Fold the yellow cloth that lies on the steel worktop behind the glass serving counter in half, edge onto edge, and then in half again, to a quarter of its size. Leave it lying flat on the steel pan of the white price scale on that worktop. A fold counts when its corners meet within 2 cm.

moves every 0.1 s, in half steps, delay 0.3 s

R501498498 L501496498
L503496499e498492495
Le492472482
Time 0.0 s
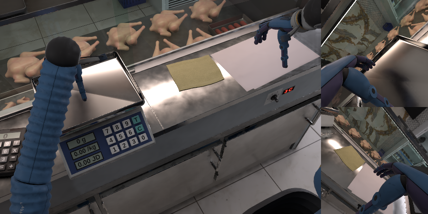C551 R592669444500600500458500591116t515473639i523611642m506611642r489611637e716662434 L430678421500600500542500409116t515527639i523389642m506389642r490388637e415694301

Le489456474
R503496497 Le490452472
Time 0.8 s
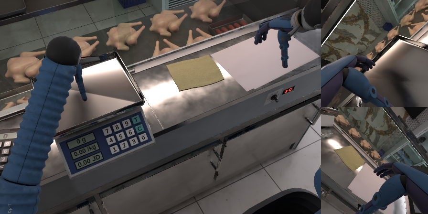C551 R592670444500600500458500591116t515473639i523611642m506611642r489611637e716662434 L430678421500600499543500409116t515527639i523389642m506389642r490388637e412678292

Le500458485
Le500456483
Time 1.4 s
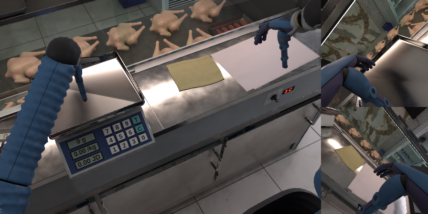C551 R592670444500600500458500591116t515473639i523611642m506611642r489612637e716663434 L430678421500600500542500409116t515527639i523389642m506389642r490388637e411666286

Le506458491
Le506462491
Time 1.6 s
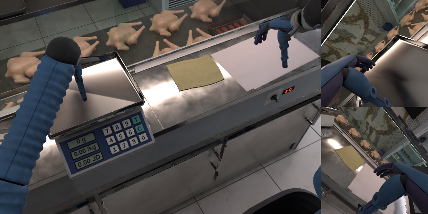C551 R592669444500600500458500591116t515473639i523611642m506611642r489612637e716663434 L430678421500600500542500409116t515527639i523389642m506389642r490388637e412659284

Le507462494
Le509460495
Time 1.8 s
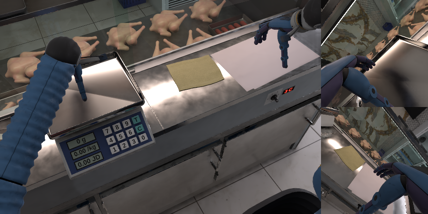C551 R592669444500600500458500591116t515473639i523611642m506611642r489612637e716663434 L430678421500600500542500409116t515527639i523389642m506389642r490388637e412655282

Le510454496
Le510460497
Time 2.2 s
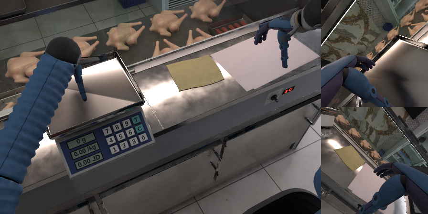C551 R592670444500600500458500591116t515473639i523611642m506611642r489612637e716663434 L430678421500600500542500409116t515527639i523389642m506389642r490388637e414648280

hold
hold
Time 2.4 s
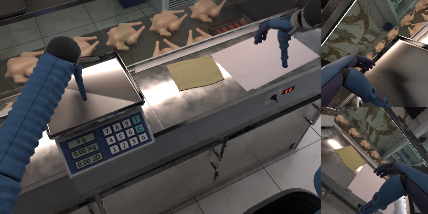C551 R592669444500600500458500591116t515473639i523611642m506611642r489612637e716662434 L430678421500600500542500409116t515527639i523389642m506389642r490388637e415644279

hold
R490502509t500501501i500499500m500499500r500499500 L523496512500502500500t500499500i500501500m500501500r500501500
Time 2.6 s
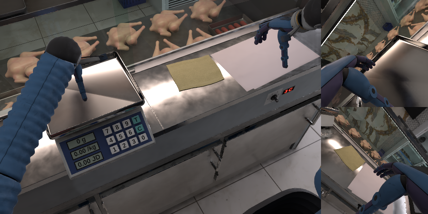C551 R592670444500600500458500591116t515473639i523611642m506611642r489612637e716662434 L430678421500600500542500409116t515527639i523389642m506389642r490388637e415643279

R477508521499500502500t500504502i500495500m500495500r500495500 L550496526501504498500t500496502i500505500m500505500r500505500
R465516533499500504500t500507502i500492500m500492500r500492500 L573496543501508496500t500493502i500508500m500508500r500508500e511484554
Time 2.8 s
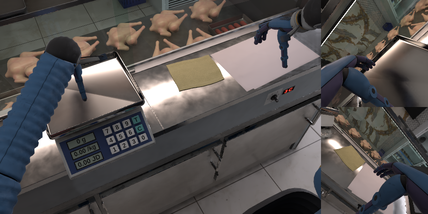C551 R592670444500600500458500591116t515473639i523611642m506611642r489612637e716662434 L430678421500600500542500409116t515527639i523389642m506389642r490388637e415643279

R460520540498500506500t500509502i500490500m500490500r500490500 L587498552501510496500t500491502i500510500m500510500r500510500e515478564
R456520540498500506500t500511501i500490500m500490500r500490500 L594496555501510496500t500489501i500510500m500510500r500510500e518478572
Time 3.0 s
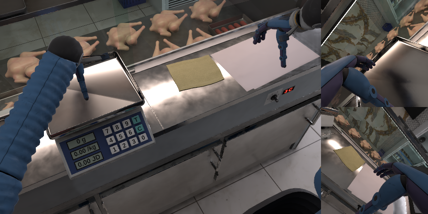C551 R590670445500600500458500591116t515474639i523610642m506610642r489611637e716663435 L433678423501600500542500409116t515526639i523390642m506390642r490389637e415643280

R456520540t500509503i500490500m500489500r500489500 L597496554501508496500t500491503i500510500m500511500r500511500e520484575
R453520541499502504500t500512501i500490500m500489500r500489500 L595496553502508494500t500488501i500511500m500511500r500511500e521486575
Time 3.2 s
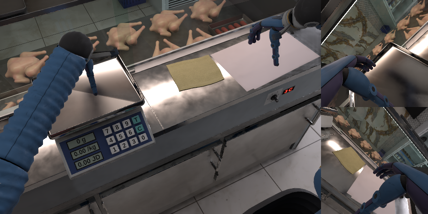C551 R586672449499600499458500591111t515478640i523604642m506604642r489605637e713664436 L441678428502600500539500408111t515522640i523396642m506396642r490395637e416641285

R454520540498502506500t500512500i500489500m500489500r500489500 L592498554502510494500t500489500i500511500m500511500r500511500e524488579
R454522540500500506500t500510498i500489500m500490500r500490500 L592498554503510497500t499490498i500511500m500510500r500510500e527488578
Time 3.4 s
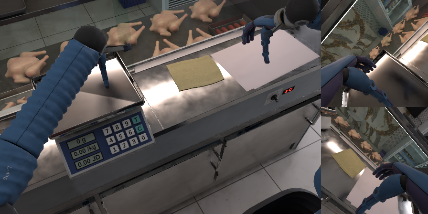C551 R581675454497600498458501591098t515484641i523597642m506598642r490598637e709665438 L451678434503600500536499407098t515515641i523403642m506402642r490402637e418639292

R454526540500500504500i500489500m500490500r500490500 L594502555503510497500t499496499i500510500m500510500r500510500e529492578
R456528540500500504500i500490500m500489500r500490500 L594504555502510494500t500496498i500510500m500511500r500510500e531496579
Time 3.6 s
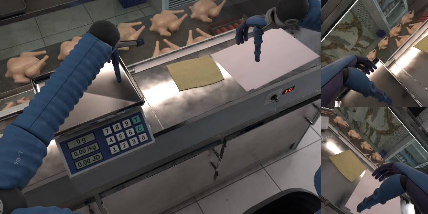C551 R576677458496600497458501591082t515493645i523590642m506590642r490591637e705667440 L461678439505600501533499406082t516507645i523410642m506410642r490409637e420637299

R457528537500500504500t500505499i500490500m500489500r500489500 L592508554502508494500t501495499i500510500m500511500r500511500e533496578
R460532536500502504500t500505501i500489500m500489500r500489500 L591514552502508494500t500495500i500511500m500511500r500511500e535500579
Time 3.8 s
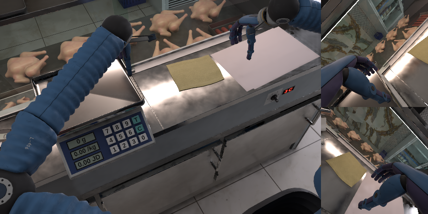C551 R571680463494600496458501591073t515496646i523583642m506584642r490584637e702668442 L471678445506600501529500404073t514505645i523417642m506416642r490416637e423635307

R461538534500502504500t500507501i500495500m500495500r500495500 L591520552502510494500t500493501i500505500m500505500r500505500e535508579
R461542532500500504500t500510501i500495500m500495500r500496500 L586534550503510497500t500490501i500505500m500505500r500505500e534516576
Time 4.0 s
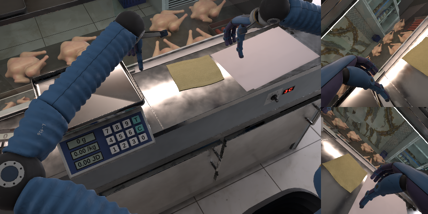C551 R565684468493600496458501591059t515500643i523575642m506575642r490575637e696671444 L483679453508600501525499403060t515500643i523425642m506426642r490424637e428634319

R465546529499500504500t500511501 L580548547503508497500t500489501e532522571
R465546527500500504500t500501501m500499500r500498500 L570562541501506496500t500498501m500501500r500502500e528530565
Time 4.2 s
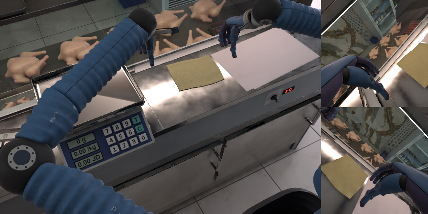C551 R561687471492600495459501591052t515503643i523569642m506570642r490570637e694672445 L490681457510600501523499403052t515498643i523430642m506431642r490430637e430633322

R468544526500500504500t500510501i499493498m500496499 L561570535501506496500t500490501i499507498m500504499e524538559
R472542521t500502500i500500499m501500500 L550566526503504497500t500498500i500501500m501500500e521534549
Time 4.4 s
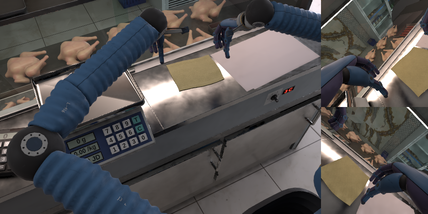C551 R557692475490599495458501591044t515509644i523568642m506568642r490569637e692674446 L500685463511599502519500402044t515491644i523432642m506432642r490432637e433634330

R479534515501500503500i500502500m500501500 L536556519503504497500t500497499i500499500m500499500
R485520509501502503500t500501500i500502501m500501500 L523536512t500500499m500498500
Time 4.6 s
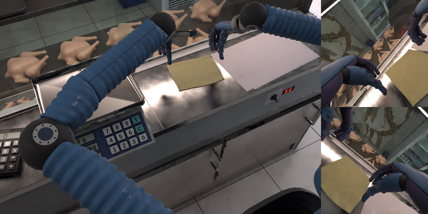C551 R554697478489599495459500591040t515511645i523566642m506567642r490568637e689677447 L507693467512599501517499401040t515489645i523434642m506433642r490433637e436636337

R491510505t500501500i500501501 L515522506t500499500
R494502500 L508510501
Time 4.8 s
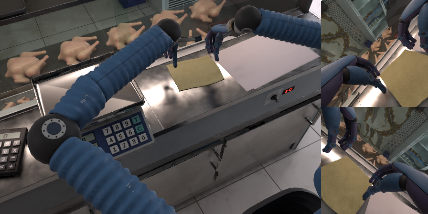C551 R551702480488599494458500591034t515516645i523564641m506565642r490568637e687679447 L512700470513599502516500401034t515484645i523436642m506435642r490433637e439640341

L503502499
R499498497m500501500
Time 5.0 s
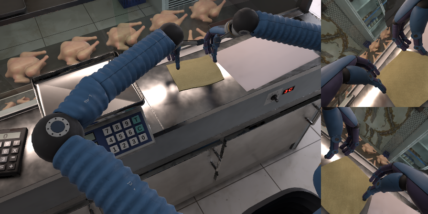C551 R550705482488599495459500591035t515516645i523566642m506566642r490568637e686681447 L514704472514599502515500401034t515483644i523434642m506433642r490433637e440642345

hold
hold
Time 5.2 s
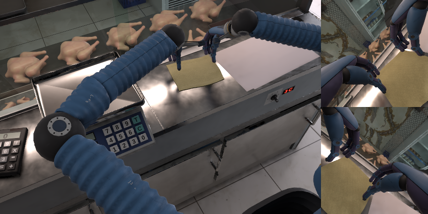C551 R549705482487599495459500591035t515516645i523566642m506566642r490568637e686682448 L515705472514599503515500401035t515484644i523434642m506433642r490433637e440643345

hold
R499494497
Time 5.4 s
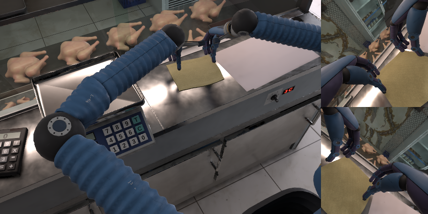C551 R549705482487599495459500591035t515516645i523566642m506566642r490568637e686682448 L515705472514599503515501401035t515484644i523434642m506433642r490433637e440643345

R500492496 L498494495
R498492495
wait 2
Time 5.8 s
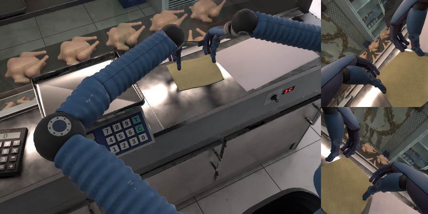C551 R549705482487599495459500591035t515516645i523566642m506567642r490568637e686682448 L515705472514599503515501401035t515484644i523434642m506433642r490433637e440643345

hold
R501518496 L501518496
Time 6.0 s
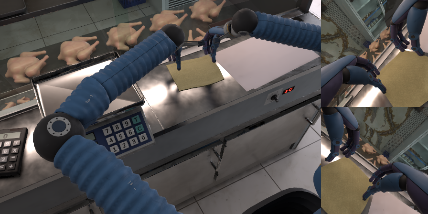C551 R549705482487599495459500591035t515516645i523566642m506567642r490568637e685682448 L515704472514599503515501401035t515484644i523434642m506433642r490433637e440643345

R501538496e505518498 L501540496
R501548496 L501550496
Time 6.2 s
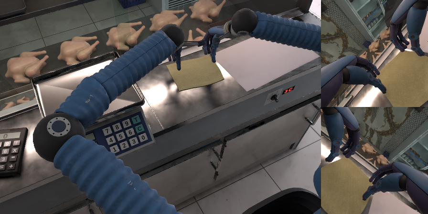C551 R549705482487599495459500591035t515516645i523566642m506567642r490568637e685682448 L515704472514599503515501401035t515484644i523434642m506433642r490433637e440643345

R501542498500498500500 L503542497e502522512
R501536496 L502534494e503516510
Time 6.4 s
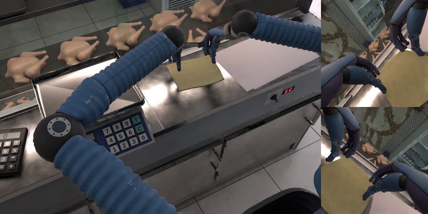C551 R549707481487599495459500591035t515516645i523566642m506567642r490568637e686682447 L515707472514599503515501401035t515484644i523434642m506433642r490433637e440643345

R501524498 L501524496
R499516497 L499516497
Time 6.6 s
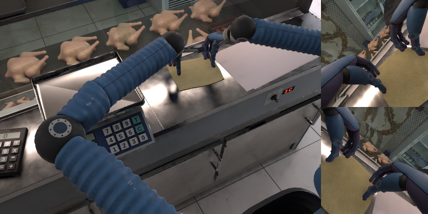C551 R549712481487599495459500591035t515516645i523566642m506567642r490568637e687684447 L515713472514599503515501401035t515484644i523434642m506433642r490433637e439646345

R499512497 L499512497
hold
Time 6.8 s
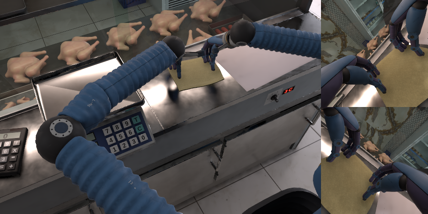C551 R550716481487599494458500591035t515516645i523566642m506567642r490568637e687686447 L515716471514599503515501401035t515484644i523434642m506433642r490433637e439647346

R499502497 L499502497
hold
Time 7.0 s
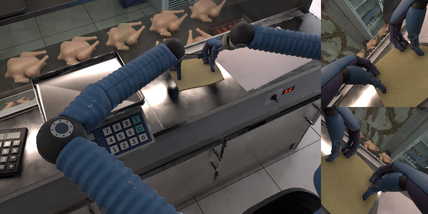C551 R550718481487599495458500591035t515516645i523566642m506567642r490568637e688688447 L515718471514599503515501401035t515484644i523434642m506433642r490433637e439648346

Rt499500499
R499502497
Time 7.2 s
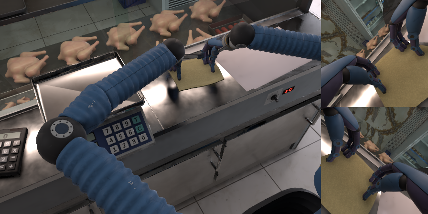C551 R550718481487599494458500591035t515516645i523566642m506567642r490568637e688688447 L515718471514599503515501401035t515484644i523434642m506433642r490433637e439649346

Rt500502500i500496500m500497501r500497500 Lt500496500i500502500m500503500r500503500
R499504497t500505500i500495500m500496500r500495500 L499504497t500495500i500504500m500504500r500505500
Rt500505500i500495500m500495500r500495500 Lt500495500m500504500r500505500
R498502499t500505500i500495500m500495500r500495500 L499502497t500495500i500504500m500504500r500505500
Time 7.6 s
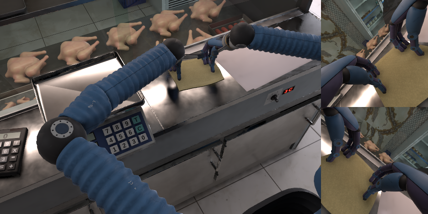C551 R550718481487599494458500591034t515517644i523566642m506567642r490567637e687688447 L515718471514599502515500401035t515484644i523434642m506434642r490433637e439649346

R498500499t500505500i500495500m500496500r500495500 Lt499495500i500504501m500504501r500505500
Rt500505500i500495500m500495500r500495500 Lt499495500m500504501r500505500
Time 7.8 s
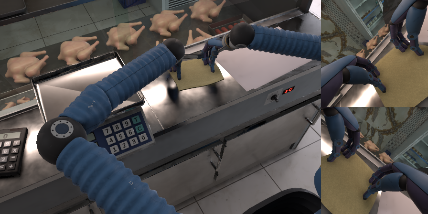C551 R550718481487599494458500591030t515518644i523562642m506563642r490564637e687688447 L515718471514599502515500401030t515482644i523437642m506437642r490437637e439649346

Rt499505500i500495500m500495500r500495500 Lt499495500i500505500m500505500r500505500
Rt499505500i500495500r500495500 Lt500495500i500506500m500506500r500505500
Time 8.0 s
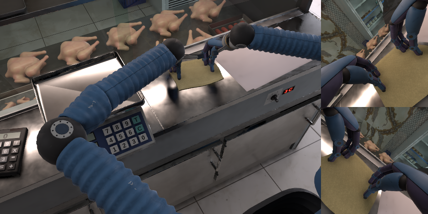C551 R550718481487599494458500591024t515521644i523559642m506560642r490561637e687688447 L515718471514599502515500401025t516480644i523439642m506439642r490439637e439649346

Rt500505500i500494500m500495500r500495500 Lt500495500i500506500m500506500r500505500
Rt500505500i500494500m500495501r500495500 Lt500495500i500506500m500505500r500505500
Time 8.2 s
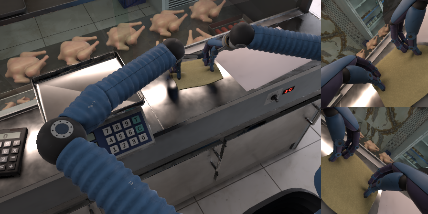C551 R549718481487599494458500591019t515523644i523556642m506558642r490558637e687688447 L515718471514599502515500401021t515478644i523441643m506441642r490443637e439649346

Rt500505500i500494500r500495500 Lt500495500i500506500m500506500r500505500
Rt500505500i500494500m500495500r500495500 Lt500495500i500506500m500505500r500505500
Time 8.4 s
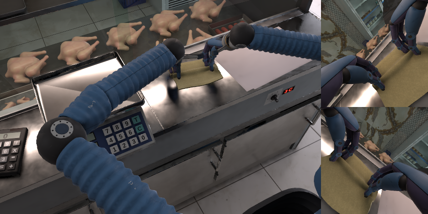C551 R549718481487599494458500591015t515524644i523553643m506555642r490554638e687688447 L515718471514599502515500401016t515476644i523446643m506445642r490446637e439649346

Rt500505500i500494500m500494500r500495500 Lt500495500i500506500m500506500r500505500
Ri500494499m500494499r500495500 Li500506499m500506499r500505500
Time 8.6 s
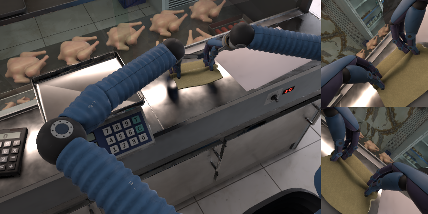C551 R549718481487599494458500591009t515526644i523549643m506551642r490551638e687688447 L515718471514599503515500401010t515474644i523449643m506448642r490449638e439649346

Rt500501500m500494500r500495500 Lt499500500i500506499m500506499r500505500
Rt500503500i499496498m500498499 Lt500496500i499504498m500502499
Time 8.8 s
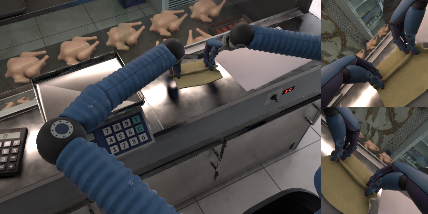C551 R549718481487599494458500591006t515527644i523546643m506549642r490548638e687688447 L515718471514599503515501401006t515473644i523452643m506452643r490453638e439649346

R501496498t500510500i497493497m499497498 L499494497t500489500i498506497m499503498
R501484496t500517499i497490495m499496497 L499484497t501482499i497508495m499504497
